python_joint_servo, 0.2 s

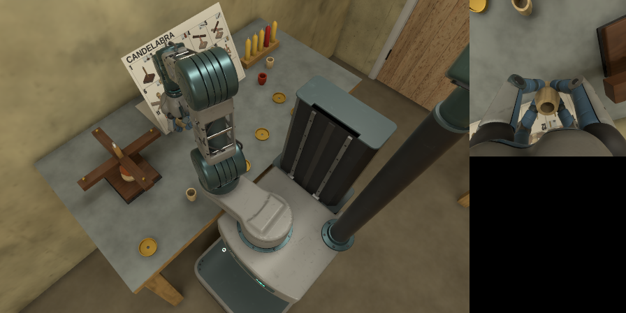R joints 85 21 -2 132 0 49 -37, 0 -427 101, 0 -1 -100, 36 -93 1, 21, tips 0 -20 157, 19 0 157, 0 20 157, -21 0 157. Torso joints 595. Base. Camera 330 137 938, -37 -36 -86, -71 71 1
arm.servo_j([1.477, 0.371, -0.027, 2.299, 0.001, 0.862, -0.642])
arm.gripper.move(0.021)
arm.move_thumb(0.000, -0.020, 0.157)
arm.move_index(0.019, 0.000, 0.157)
arm.move_middle(0.000, 0.020, 0.157)
arm.move_ring(-0.021, 0.000, 0.157)
torso.move(0.595)
base.move(0.000, 0.000, 0.000)

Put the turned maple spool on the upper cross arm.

arm.servo_j([1.449, 0.334, -0.112, 2.172, -0.011, 1.083, -0.689])
arm.gripper.move(0.006)
arm.move_thumb(0.000, -0.005, 0.149)
arm.move_index(-0.004, 0.000, 0.144)
arm.move_middle(0.000, -0.005, 0.144)
arm.move_ring(0.001, 0.000, 0.145)
